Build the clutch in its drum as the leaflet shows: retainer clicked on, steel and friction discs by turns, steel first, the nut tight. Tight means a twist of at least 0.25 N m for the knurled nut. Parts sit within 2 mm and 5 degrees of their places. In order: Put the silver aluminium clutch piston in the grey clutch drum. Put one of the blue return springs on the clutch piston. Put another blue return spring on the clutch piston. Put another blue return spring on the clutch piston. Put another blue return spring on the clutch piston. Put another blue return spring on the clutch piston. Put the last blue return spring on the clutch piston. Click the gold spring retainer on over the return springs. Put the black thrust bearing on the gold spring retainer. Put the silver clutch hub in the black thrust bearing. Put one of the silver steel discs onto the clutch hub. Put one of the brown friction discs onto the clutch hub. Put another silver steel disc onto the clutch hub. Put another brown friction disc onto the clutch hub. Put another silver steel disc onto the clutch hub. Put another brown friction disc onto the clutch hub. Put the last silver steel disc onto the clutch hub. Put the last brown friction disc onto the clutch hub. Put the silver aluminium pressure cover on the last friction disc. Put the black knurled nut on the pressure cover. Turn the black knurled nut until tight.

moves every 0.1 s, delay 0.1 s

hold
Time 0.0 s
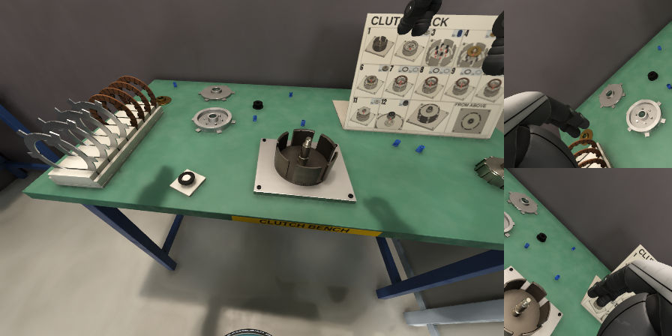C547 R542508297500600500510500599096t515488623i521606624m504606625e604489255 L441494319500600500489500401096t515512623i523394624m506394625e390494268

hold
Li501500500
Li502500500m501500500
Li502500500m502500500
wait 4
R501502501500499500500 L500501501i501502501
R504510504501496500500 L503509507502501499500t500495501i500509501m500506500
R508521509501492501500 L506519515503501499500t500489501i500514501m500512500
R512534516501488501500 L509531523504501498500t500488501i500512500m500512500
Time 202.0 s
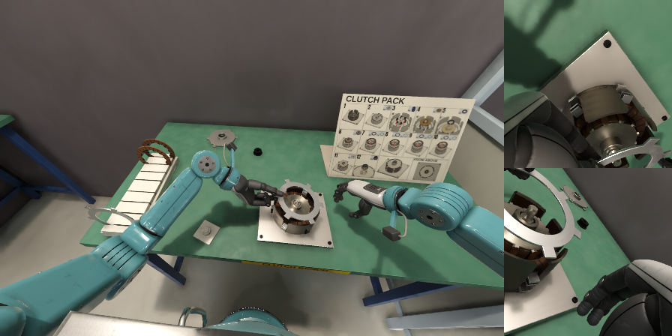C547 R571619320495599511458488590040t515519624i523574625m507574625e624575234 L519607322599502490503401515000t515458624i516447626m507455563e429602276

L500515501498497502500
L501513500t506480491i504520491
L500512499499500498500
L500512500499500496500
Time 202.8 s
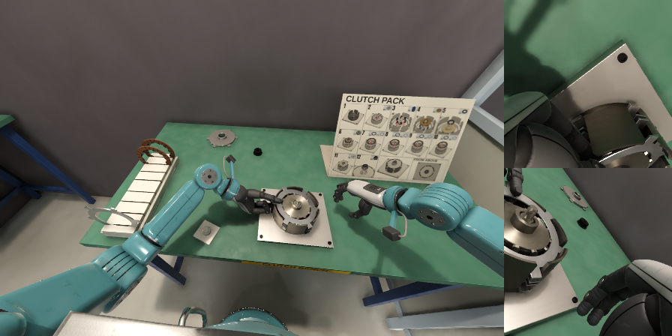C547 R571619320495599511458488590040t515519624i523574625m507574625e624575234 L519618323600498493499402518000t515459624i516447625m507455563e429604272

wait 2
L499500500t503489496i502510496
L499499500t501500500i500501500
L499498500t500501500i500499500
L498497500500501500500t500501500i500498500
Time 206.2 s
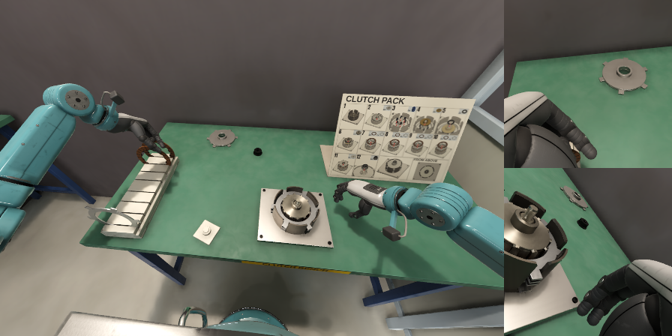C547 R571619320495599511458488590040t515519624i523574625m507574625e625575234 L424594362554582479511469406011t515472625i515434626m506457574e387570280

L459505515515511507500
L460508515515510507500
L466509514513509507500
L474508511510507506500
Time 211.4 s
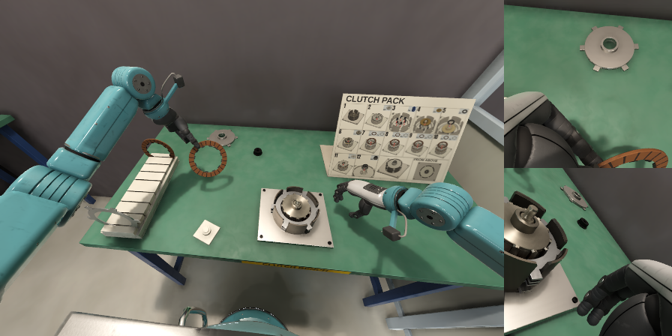C547 R571619320495599511458488590040t515519624i523574625m507574625e624575234 L459593360563570467537436433000t515463625i517450625m506455563e408570298

L552501481487487492500e517506504
L551501478487487492500e516507502
L549500476486488492500
L547501474486488491500e516513498
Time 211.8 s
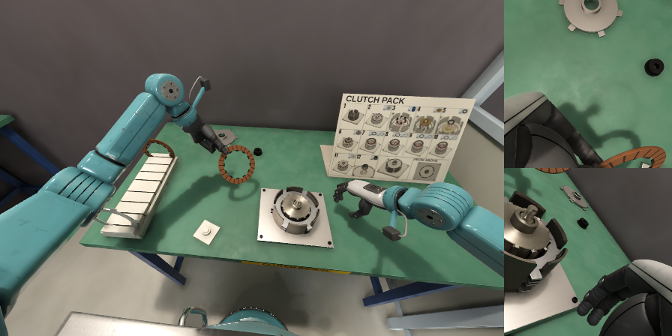C547 R571619320495599511458488590040t515519624i523574625m507574625e625575234 L481593352576556468540421454000t515463625i517450625m506455563e417574299

L545502471486488490500e511513495
L543502469487488490500e511516492
L541502468487488490500
L538504467486488490500
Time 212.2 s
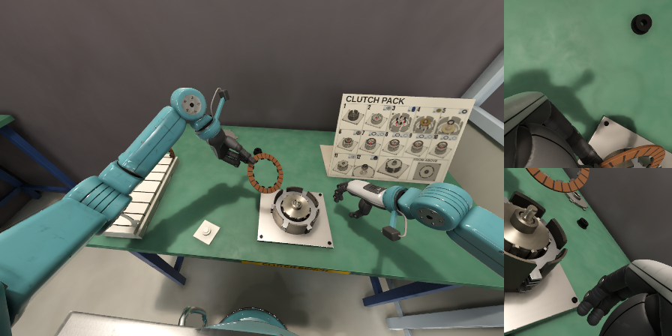C547 R571619320495599511458488590040t515519624i523574625m507574625e625576234 L501593340588540473534409478000t515463625i517450625m506455563e423580297

L533507468486488490500
L527510470487489490500
L521515475488490491500
L514521482488491491500e507527473
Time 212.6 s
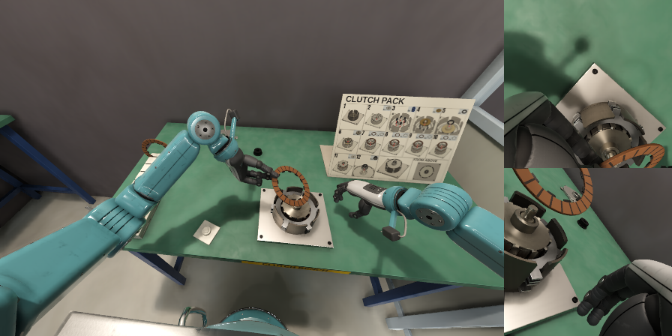C547 R571619320495599511458488590040t515519624i523574625m507574625e624576234 L515595327596523483523403501000t515463625i517450625m506455563e428590290

L507525489491494493500e505522475
L502526496
L500520499
L500510500
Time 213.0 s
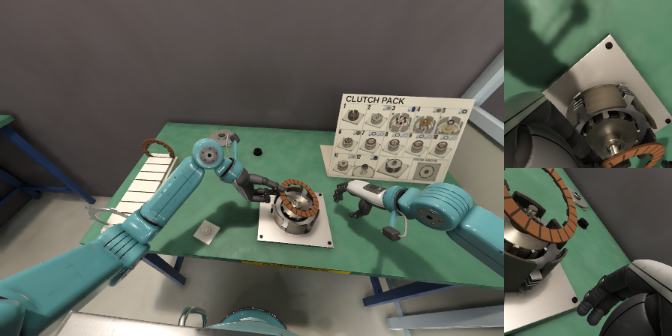C547 R571619320495599511458488590040t515519624i523574625m507574625e624575234 L519604322599512489514402515000t515463625i517450625m506455563e430599281

L500503500500499500500t504483494i501507497
hold
hold
L499505499502498496500
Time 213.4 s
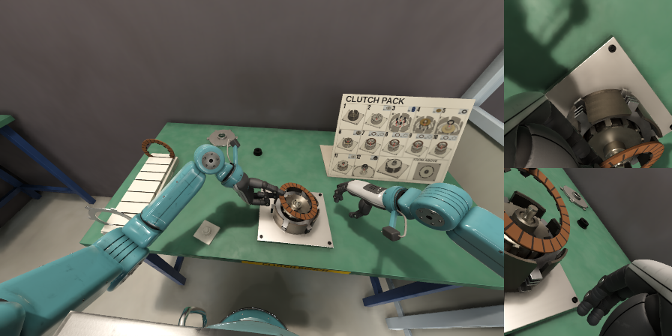C547 R571619320495599511458488590040t515519624i523574625m507574625e624576234 L519607322599512490513402515000t516463625i517450625m506455563e430600280

L499512498504497491500
L499515497505496490500
L500514499504497492500
L501513501502501495500
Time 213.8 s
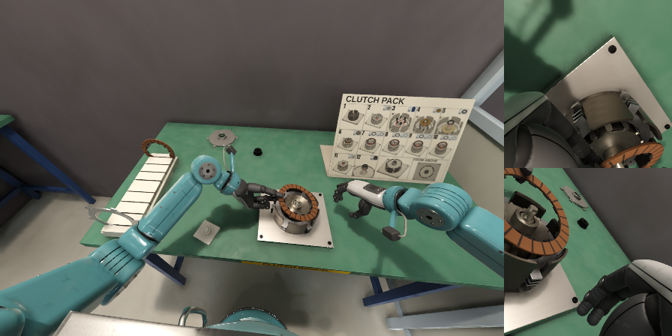C547 R571619320495599511458488590040t515519624i523574625m507574625e625576234 L519610322600503494504401511000t516463625i517450625m506455563e428603273

L501512503500504497500
L500511502499503496500
L500511501499502495500
L500507500
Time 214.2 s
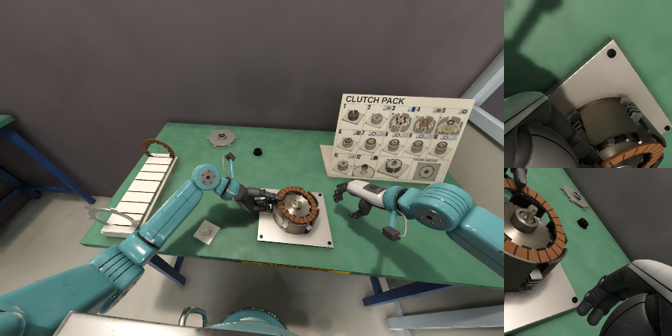C547 R571619320495599511458488590040t515519624i523574625m507574625e624576234 L519615322600497491498400510000t516463625i517450625m506455563e428605271

hold
hold
Lt503487495i501505498
L499499500t501496499i500502500
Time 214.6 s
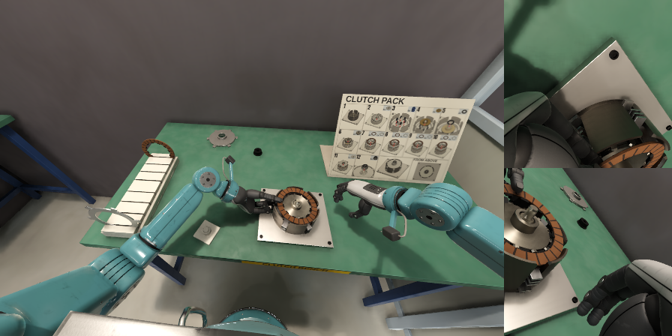C547 R571619320495599511458488590040t515519624i523574625m507574625e624576234 L519617322599494490495401510000t516463625i517450625m506455563e428605270

L498498501t500501500i500499500
L498497501t500501500i500499500
L497497501500500501500t500501500i499498501
L493498501501500504500t500501500i499497501
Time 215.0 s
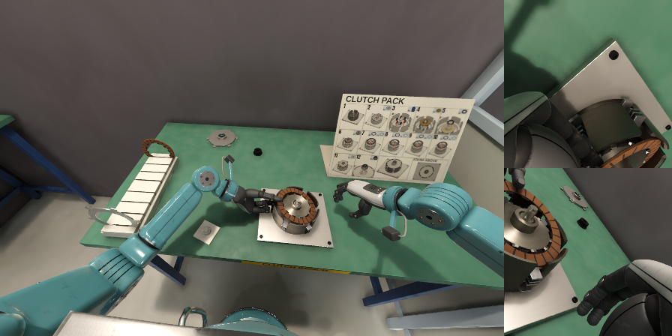C547 R571619320495599511458488590040t515519624i523574625m507574625e624576234 L519616323599494491495401510000t515466625i517450625m506455563e428605271

L486499502502500510500t501504499i499492501m500500502
L480498503503501515500t500509499i498485499m500501506
L478494503503501513500i498481498m500502507
L480493502502501508500t499504500i499490498m500501506
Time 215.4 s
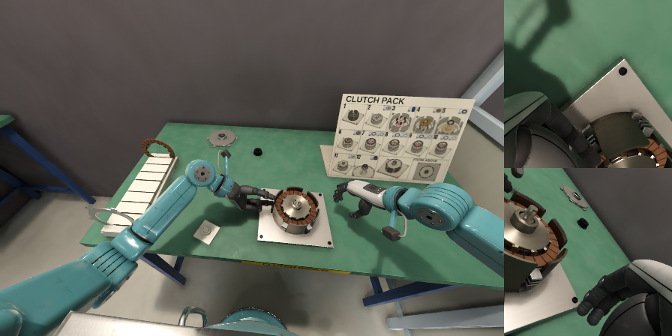C547 R571619320495599511458488590040t515519624i523574625m507574625e624576234 L512616324599510490510401507009t515472625i515440626m506456567e424603273

L488495501t500499500i500498500m500500505
Lt500497500m500500502
L500500500500500500500m500500502
Lt500499500m500499502
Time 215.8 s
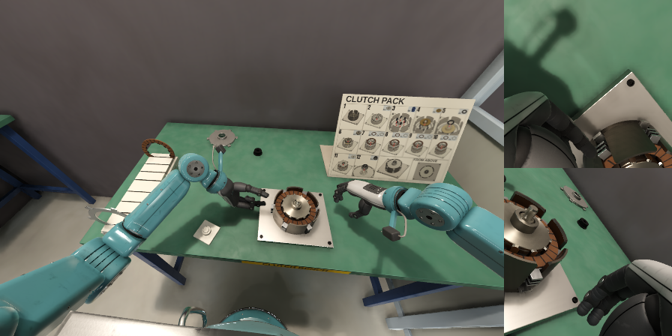C547 R571619320495599511458488590040t515519624i523574625m507574625e624576234 L508614324598514490515401506012t515472624i515434626m506457573e421601275

Li500501500
L494497499502501501500t500498499i500503499
L483492498506504502500t501493498i501508498m500500499
L470488496510507503500t500498499i500503499m500501500
L460485495513509505500t500494499i501506499m500500498
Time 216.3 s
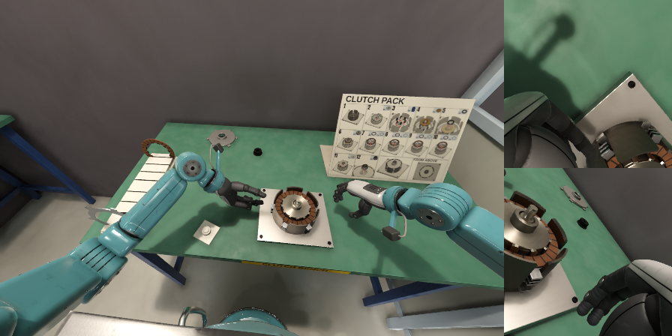C547 R571619320495599511458488590040t515519624i523574625m507574625e624576234 L505613324598516488516401501007t515469624i516437625m506456574e418600275

L454484495515510506500t500490497i501509497m500500497
L452484494516511506500t501489497i502511497m500500497
L452485494516511506500t500507502i499493502m500500502
L451486494516511506500t499511503m500500502
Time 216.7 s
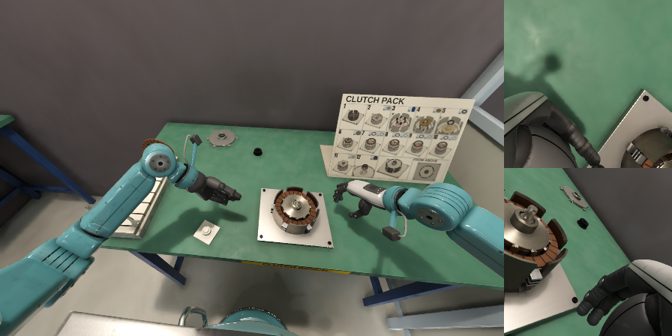C547 R571619320495599511458488590040t515519624i523574625m507574625e624575234 L487607321594527480523405478000t516460621i517447622m506457571e403594272

L451487494516511506500m500500502
L452488494516511506500i499496501m500500501
L452488495516511506500
L452488495516511506500
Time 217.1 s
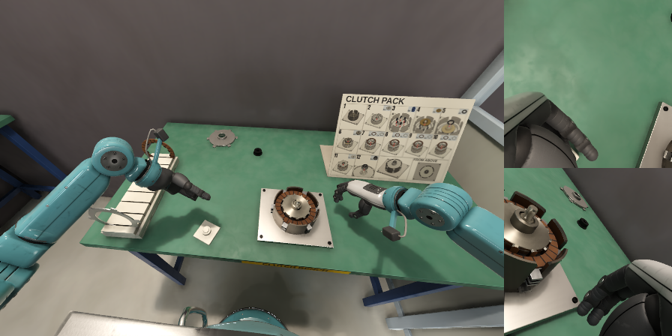C547 R571619320495599511458488590040t515519624i523574625m507574625e624575234 L466602319588541474525415453009t515470624i515437625m506457573e387585265

L452488494516510506500
L453488494516510506500
L454489494516511506500e481478468
L455490495516511506500e490491467
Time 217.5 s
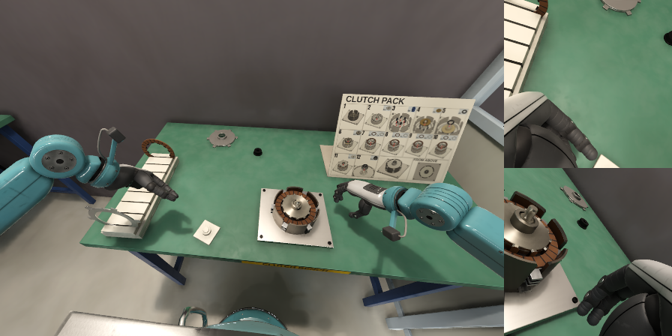C547 R571619320495599511458488590040t515519624i523574625m507574625e625576234 L446597316579554473523432431009t515471624i515436626m506457574e374573252

L455492495516510506500e498503469
L455492494516510507500
L456494494516511507500
L458495494516511506500
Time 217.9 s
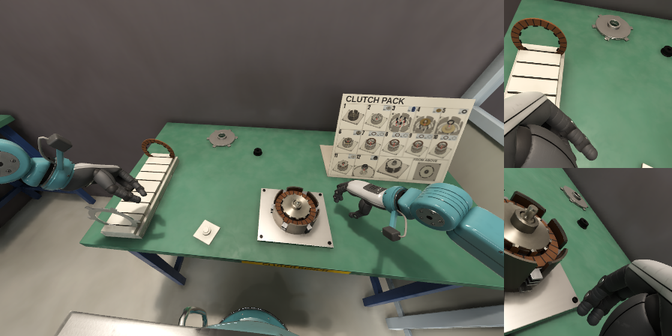C547 R571619320495599511458488590040t515519624i523574625m507574625e625575234 L426594314570567476517452414009t515471624i515436626m506457574e372572239

L459497494516510506500
L459499494516510507500
L460501494516510507500
L461504494516510507500
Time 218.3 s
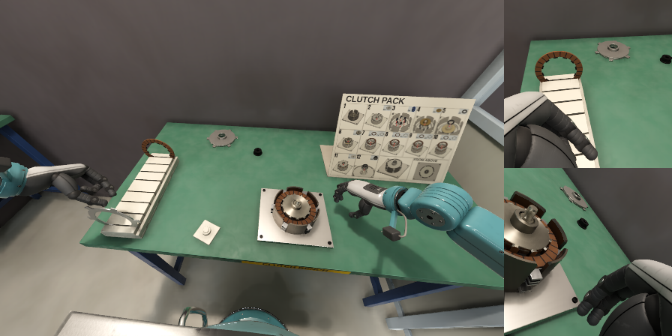C547 R571619320495599511458488590040t515519624i523574625m507574625e624575234 L408593312560578484506475403009t515471624i515436626m506457574e376578230

L465505494515510507500
L470506495512509506500
L479505496509506504500
L490503498
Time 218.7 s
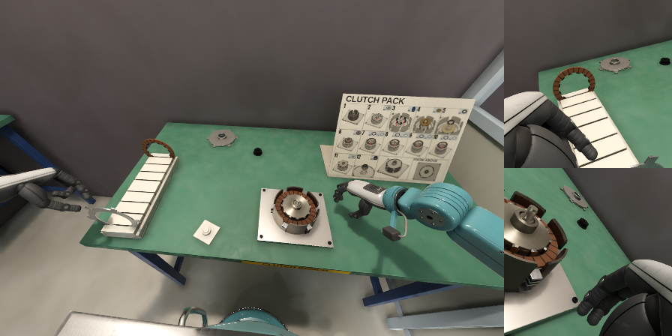C547 R571619320495599511458488590040t515519624i523574625m507574625e625575234 L393595310551586494494496400009t515471624i515436626m506457574e379582225

hold
hold
L504505501
L508511501499500501500
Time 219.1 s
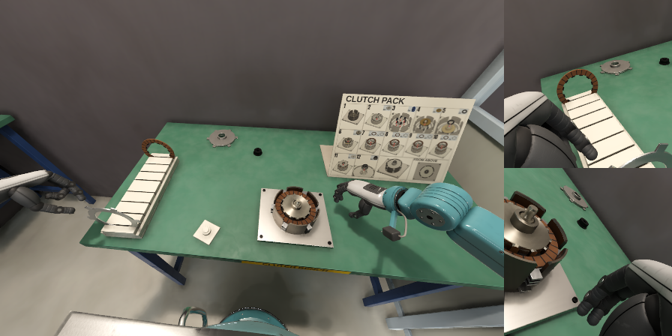C547 R571619320495599511458488590040t515519624i523574625m507574625e624575234 L391595310550586496492500400009t515471624i515436626m506457574e380583225

L509514501
L509514500500499500500
L508513499
L507512499
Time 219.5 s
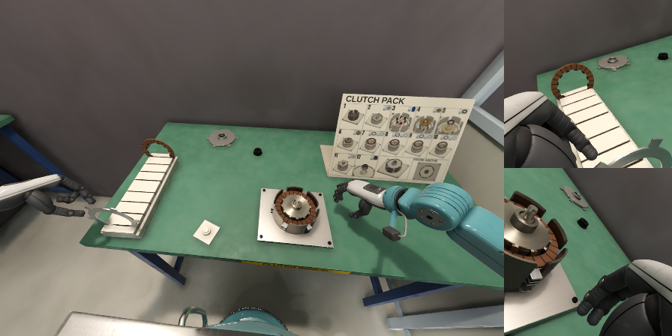C547 R571619320495599511458488590040t515519624i523574625m507574625e624575234 L394600310550587496492499400009t515471624i515436626m506457574e382585223

L504507500
hold
hold
Lt500498500i500504500
Lt500495500i500506500
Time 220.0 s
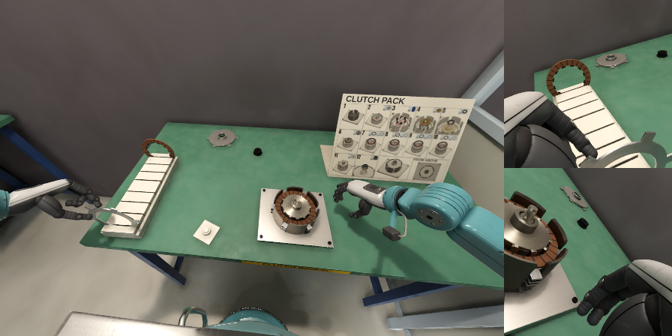C547 R571619320495599511458488590040t515519624i523574625m507574625e624575234 L396604310550587496493500400009t515471624i515436626m506457574e383587222

Li501506500
Lt500496500i501506499
Lt500497500i501506500
Lt500497500i500505500
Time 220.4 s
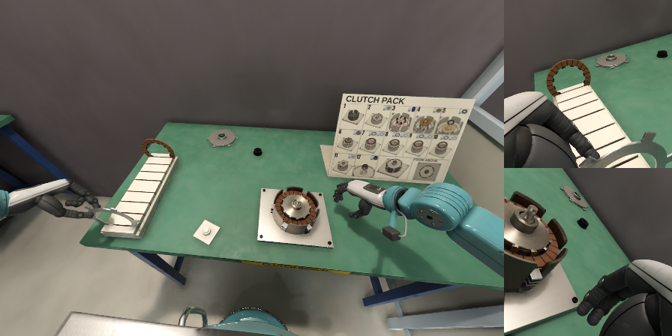C547 R571619320495599511458488590040t515519624i523574625m507574625e624575234 L396603310550587496493500400001t515466624i516443626m506457574e383587222

Lt500496500i500505500
Lt500496500
Lt500496500i500501499
Lt500497499i501506498
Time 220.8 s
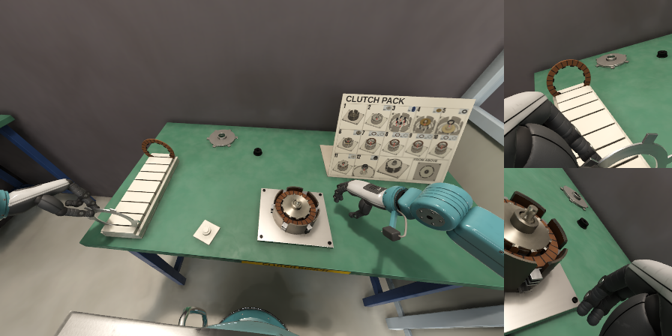C547 R571619320495599511458488590040t515519624i523574625m507574625e624575234 L396603310550587496493500400000t515463624i516447626m506457574e383587222

Lt501490496i502513495m500500498
Lt502483493i504521492m500500497e504505503
Lt502481492i504521491m500500497e508511507
Lt502481492m500500497e511514510
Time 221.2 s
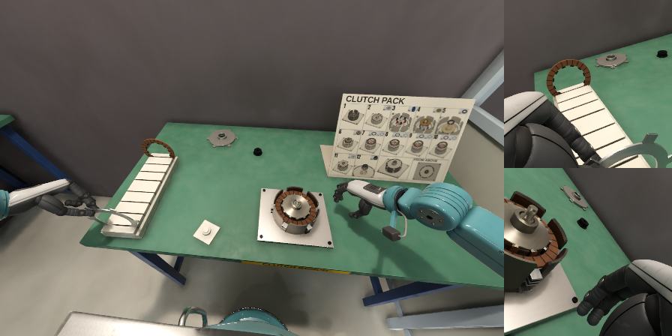C547 R571619320495599511458488590040t515519624i523574625m507574625e624575234 L396604310550587496493500400000t515461624i517449625m506457572e384587223

L500492500t502480492m500500497
L500481500m500500497
L500470500m500500497
L500466500
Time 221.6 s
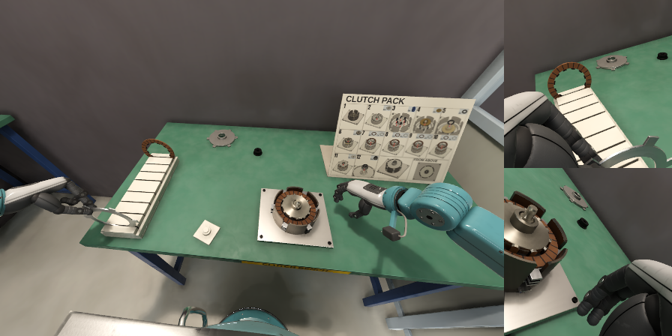C547 R571619320495599511458488590040t515519624i523574625m507574625e624575234 L396600310550587496493500400000t515462624i517450625m506457568e385590226

L503471501497499501500m500500497
L507481502492497502500
L514492505489496502500
L522499508487494502500t504480492m500499498
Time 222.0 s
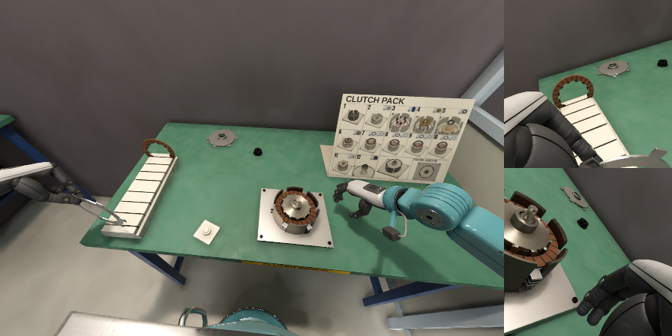C547 R571619320495599511458488590040t515519624i523574625m507574625e624576234 L397589310548587493495495400000t514461624i517450625m506456565e380584230

L533504511486492502500e489485519
L544506513485491502500
L551507514486491501500
L553506515487491500500e490476538
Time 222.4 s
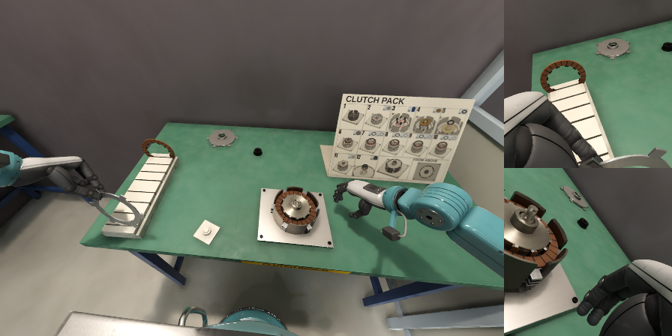C547 R571619320495599511458488590040t515519624i523574625m507574625e624576234 L410590314547586480505475403000t514461624i517450625m506456563e375577238

L552505514488491499500e496480543
L550503513489491499500e505489546
L549502513490491498500e515501548
L552500514490491498500e527514552
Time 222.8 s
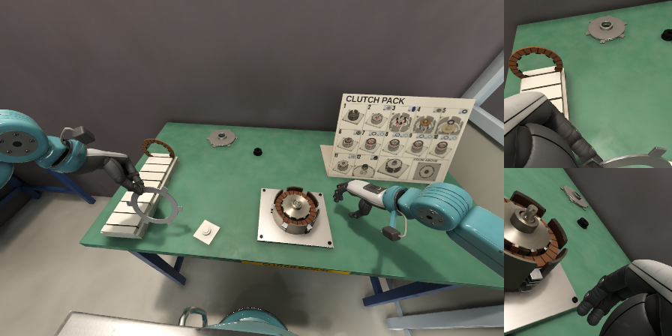C547 R571619320495599511458488590040t515519624i523574625m507574625e624576234 L432592319549582470518457411000t514461624i517450625m506456563e373568255

L555498514489490497500e536519553
L557496513489490497500e538511551
L556495512489490497500e536502546
L555493511489490496500e532492542
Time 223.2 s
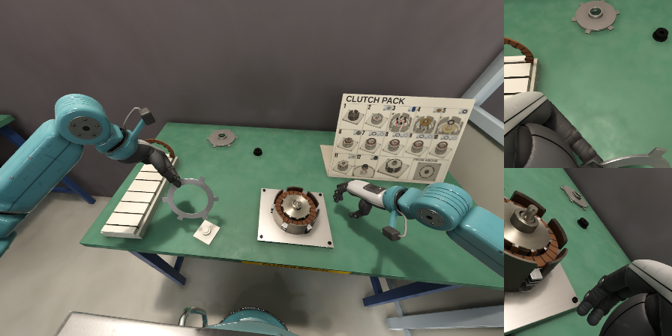C547 R571619320495599511458488590040t515519624i523574625m507574625e624575234 L454592324556575465528443422000t514461624i517450625m506456563e386574276

L554492510489489495500e532491537
L553491508488488494500e534492532
L552490506487487494500t505479491e534492528
L550489504487487493500e535496523
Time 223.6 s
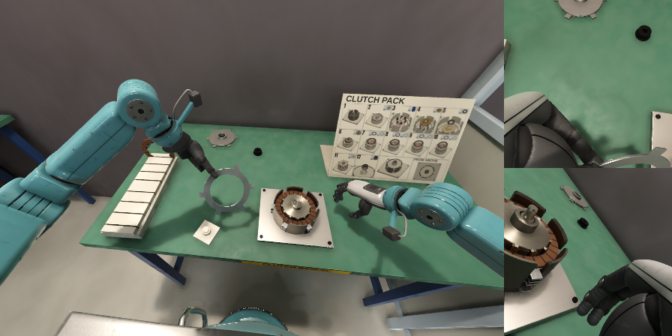C547 R571619320495599511458488590040t515519624i523574625m507574625e624575234 L478588328566565462535430438000t514461624i517450625m506456563e401571292

L546490502487487492500e534502517
L542492500488487492500
L537495498488487491500
L533499496487488490500
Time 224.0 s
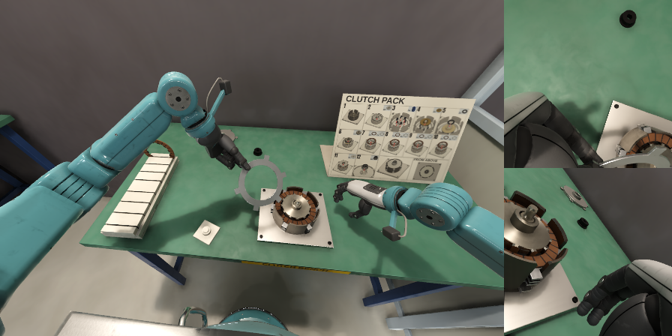C547 R571619320495599511458488590040t515519624i523574625m507574625e624575234 L498584329578551465537416459000t515461624i517450625m506456563e415571300

L529503494487488490500
L525507492488488490500
L522512491488489490500
L518516491487489489500e507527483
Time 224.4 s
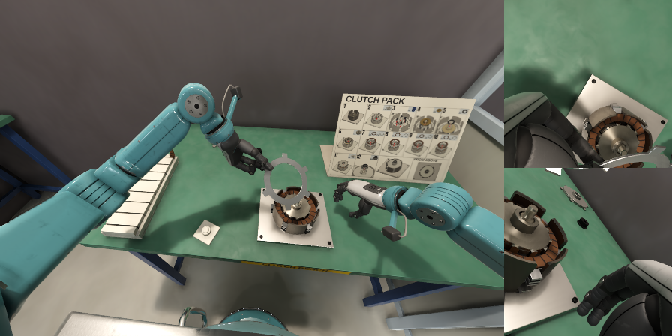C547 R571619320495599511458488590040t515519624i523574625m507574625e624575234 L511584327590534472530406482000t515461624i517450625m506456563e422577299

L515521492487489488500e505531478
L511526492488489488500
L508530493489490489500
L505532495490492490500
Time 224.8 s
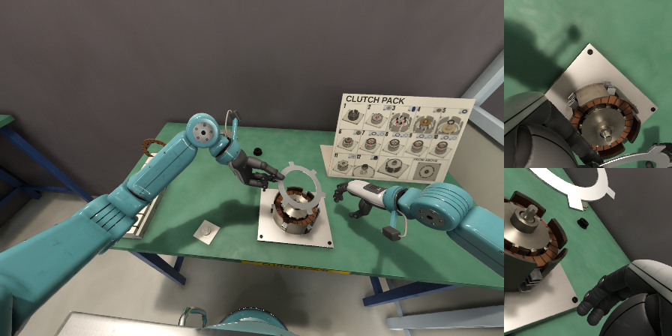C547 R571619320495599511458488590040t515519624i523574625m507574625e624575234 L518592324597515482515401503000t515461624i517450625m506456563e424588291

L502532497492494492500
L501529498
L500522499499499498500t506479492i504518492
hold
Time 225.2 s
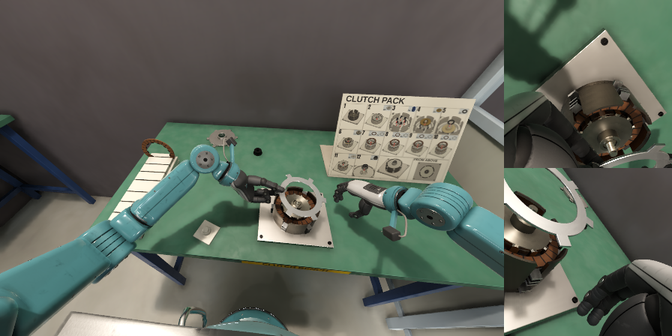C547 R571619320495599511458488590040t515519624i523574625m507574625e625575234 L519604323599502490504401515000t515461624i517450625m506456563e423597282

L500502500500500500500
L500500500
hold
hold
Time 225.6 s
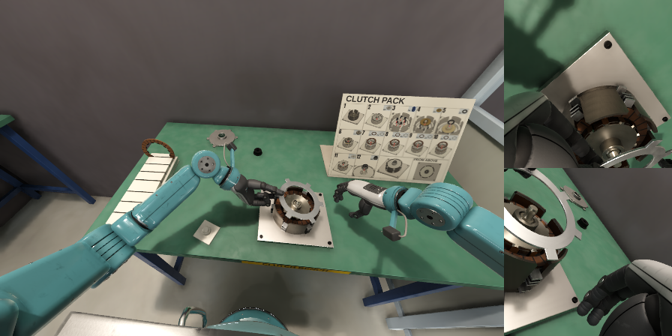C547 R571619320495599511458488590040t515519624i523574625m507574625e625575234 L519607323599502490504401516000t515462624i517450625m506456563e423597281

L499505500499499499500
L499511500
L499514500499499499500
L499513500499499499500
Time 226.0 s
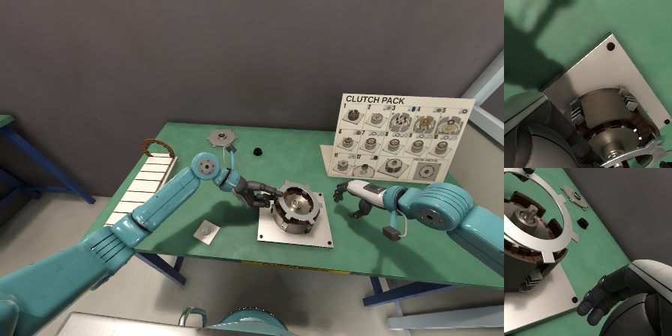C547 R571619320495599511458488590040t515519624i523574625m507574625e624575234 L519609323600501491503401517000t515462624i517450625m506456563e423598280

L500512500499499498500
L500511500
L500510500500500496500
L499510500500500494500
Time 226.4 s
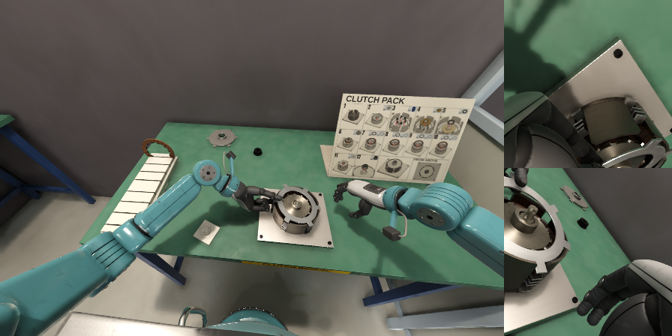C547 R571619320495599511458488590040t515519624i523574625m507574625e624575234 L519615323600499492501402518000t515462624i517450625m506456563e423600277

L499507500500500495500
hold
hold
L499499500t505482493i503514494
